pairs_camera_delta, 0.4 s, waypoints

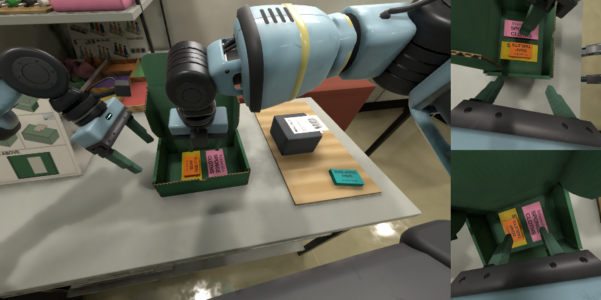R -55 -10 423, -3 46 89, 100 -5 6, 56. L -202 6 398, 42 60 68, 2 74 -67, 86. Base. Head -13 48. Camera 418, 0 -67 -75

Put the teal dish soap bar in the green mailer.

R: position x=+151 y=-5 z=-4 rotation rx=-0.4 ry=+15.5 rz=+16.5 grip=+4 | L: position x=+0 y=+0 z=+0 rotation rx=+0.0 ry=+0.0 rz=+0.0 | base forward=+0 left=+0 turn_left=+0.0
